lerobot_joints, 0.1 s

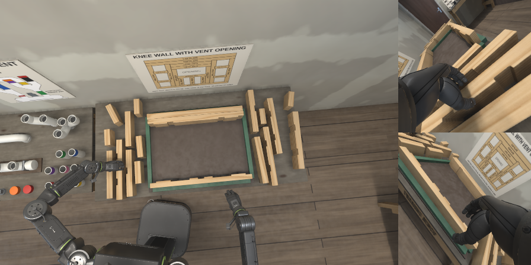R joints 84 107 -86 118 104 -53 -22, 380 -430 249, 0 0 -100, 88 47 0, 49, tips 13 9 104, 17 70 105, 3 70 105, -11 70 102, -22 70 93. L joints 88 63 -117 94 127 -41 -73, 471 260 92, 0 0 -100, -19 98 0, 40, tips 13 -15 104, 17 -67 105, 3 -67 105, -11 -68 103, -23 -69 92. Torso joints 742. Base. Camera 485 -259 1460, 20 3 -98, 12 -99 0
{"right_j1.pos": 83.7, "right_j2.pos": 107.2, "right_j3.pos": -85.7, "right_j4.pos": 117.8, "right_j5.pos": 104.1, "right_j6.pos": -52.6, "right_j7.pos": -22.4, "right_grip.pos": 61, "right_thumb_x.pos": 12.7, "right_thumb_y.pos": 8.6, "right_thumb_z.pos": 104.1, "right_index_x.pos": 17.5, "right_index_y.pos": 70.0, "right_index_z.pos": 105.4, "right_middle_x.pos": 3.3, "right_middle_y.pos": 70.0, "right_middle_z.pos": 105.4, "right_ring_x.pos": -10.7, "right_ring_y.pos": 70.4, "right_ring_z.pos": 102.4, "right_little_x.pos": -22.4, "right_little_y.pos": 69.5, "right_little_z.pos": 93.1, "left_j1.pos": 88.1, "left_j2.pos": 62.6, "left_j3.pos": -117.3, "left_j4.pos": 94.2, "left_j5.pos": 127.3, "left_j6.pos": -41.5, "left_j7.pos": -72.5, "left_grip.pos": 49, "left_thumb_x.pos": 12.7, "left_thumb_y.pos": -14.8, "left_thumb_z.pos": 104.2, "left_index_x.pos": 17.2, "left_index_y.pos": -67.4, "left_index_z.pos": 105.4, "left_middle_x.pos": 3.1, "left_middle_y.pos": -66.6, "left_middle_z.pos": 105.2, "left_ring_x.pos": -10.6, "left_ring_y.pos": -67.8, "left_ring_z.pos": 102.6, "left_little_x.pos": -22.6, "left_little_y.pos": -69.2, "left_little_z.pos": 91.6, "t1.pos": 741.8, "forward.pos": 0.0, "left.pos": 0.0, "turn_left.pos": 0.0}

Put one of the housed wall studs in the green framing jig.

{"right_j1.pos": 83.6, "right_j2.pos": 107.2, "right_j3.pos": -85.7, "right_j4.pos": 117.8, "right_j5.pos": 104.1, "right_j6.pos": -52.5, "right_j7.pos": -22.4, "right_grip.pos": 61, "right_thumb_x.pos": 12.8, "right_thumb_y.pos": 7.8, "right_thumb_z.pos": 104.3, "right_index_x.pos": 17.5, "right_index_y.pos": 69.9, "right_index_z.pos": 105.4, "right_middle_x.pos": 3.3, "right_middle_y.pos": 70.4, "right_middle_z.pos": 105.2, "right_ring_x.pos": -10.7, "right_ring_y.pos": 69.6, "right_ring_z.pos": 102.4, "right_little_x.pos": -22.9, "right_little_y.pos": 72.6, "right_little_z.pos": 91.9, "left_j1.pos": 85.4, "left_j2.pos": 61.5, "left_j3.pos": -116.9, "left_j4.pos": 92.4, "left_j5.pos": 128.2, "left_j6.pos": -40.1, "left_j7.pos": -74.6, "left_grip.pos": 52, "left_thumb_x.pos": 12.7, "left_thumb_y.pos": -11.7, "left_thumb_z.pos": 104.1, "left_index_x.pos": 17.2, "left_index_y.pos": -66.5, "left_index_z.pos": 105.3, "left_middle_x.pos": 3.1, "left_middle_y.pos": -66.7, "left_middle_z.pos": 105.0, "left_ring_x.pos": -10.7, "left_ring_y.pos": -67.4, "left_ring_z.pos": 102.6, "left_little_x.pos": -22.7, "left_little_y.pos": -69.2, "left_little_z.pos": 91.6, "t1.pos": 741.8, "forward.pos": 0.0, "left.pos": -0.1, "turn_left.pos": 0.0}
